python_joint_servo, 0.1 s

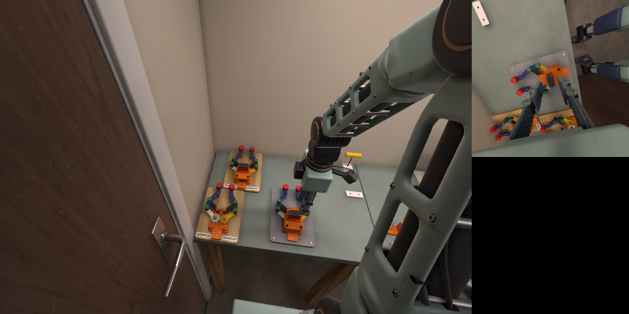R joints 11 20 12 129 -9 32 -82, 394 -2 943, 0 -1 -100, -100 0 0, 38. Torso joints 400. Base. Camera -1 147 1537, 68 10 -73, 14 -99 0
arm.servo_j([0.189, 0.346, 0.210, 2.252, -0.150, 0.555, -1.436])
arm.gripper.move(0.038)
torso.move(0.400)
base.move(0.000, 0.000, 0.000)

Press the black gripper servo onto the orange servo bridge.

arm.servo_j([0.274, 0.289, 0.218, 2.248, -0.121, 0.612, -1.539])
arm.gripper.move(0.042)
